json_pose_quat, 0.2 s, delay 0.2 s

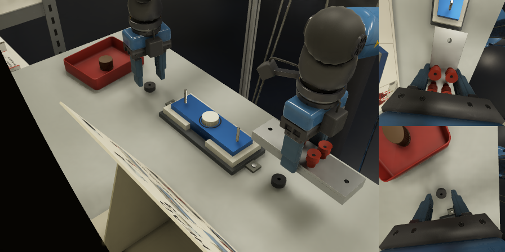R 441 -192 42, 0 0 -100, -98 22 0, 46. L 447 228 107, 0 0 -100, -100 4 0, 56. Base. Camera 920 455 608, -51 -54 -67, -73 68 1
{"right": {"position": [0.441, -0.192, 0.042], "rotation": [0.000, -0.626, 0.780, 0.001], "gripper": 0.046}, "left": {"position": [0.447, 0.228, 0.107], "rotation": [0.002, 0.692, -0.722, -0.001], "gripper": 0.056}, "base": [0.000, 0.000, 0.000]}

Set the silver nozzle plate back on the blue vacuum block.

{"right": {"position": [0.441, -0.192, 0.019], "rotation": [0.002, -0.626, 0.780, 0.000]}, "left": {"position": [0.447, 0.227, 0.109], "gripper": 0.046}}
